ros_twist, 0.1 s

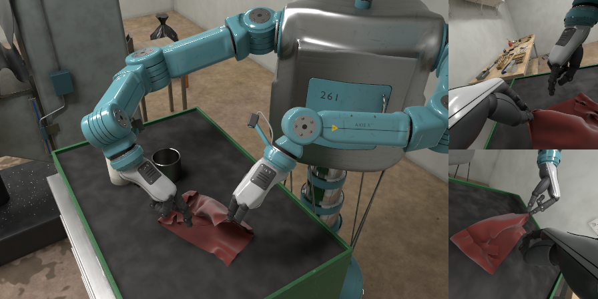R 516 -363 67, -2 -7 -100, 31 95 -7, 0, tips 33 78 94, 29 110 121, 6 40 64. L 508 -207 97, -8 -33 -94, -97 25 -1, 0, tips 17 -39 126, 19 -52 126, 7 -45 63. Camera 1059 -100 687, -78 -18 -61, -23 97 0

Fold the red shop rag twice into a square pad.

right_twist: {linear: {x: 0.002, y: -0.005, z: 0.002}, angular: {x: 0.00, y: 0.00, z: 0.00}}
right_gripper: {position: 0.000}
right_thumb: {thumb_x: 0.000, thumb_y: 0.000, thumb_z: 0.000}
right_index: {index_x: 0.000, index_y: 0.000, index_z: 0.000}
right_middle: {middle_x: 0.000, middle_y: 0.000, middle_z: 0.000}
left_twist: {linear: {x: 0.003, y: 0.002, z: 0.001}, angular: {x: 0.00, y: 0.00, z: 0.00}}
left_gripper: {position: 0.000}
left_thumb: {thumb_x: 0.000, thumb_y: 0.000, thumb_z: 0.000}
left_index: {index_x: 0.000, index_y: 0.000, index_z: 0.000}
left_middle: {middle_x: 0.000, middle_y: 0.000, middle_z: 0.000}
